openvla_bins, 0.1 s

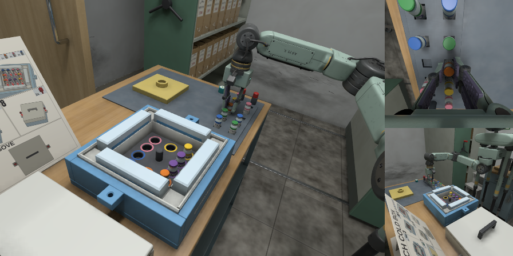R 137 -81 848, -13 80 58, -87 -37 32, 20. Base. Camera 1260, 13 -80 -58

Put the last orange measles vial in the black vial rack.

129 121 122 128 128 128 29 128 128 128
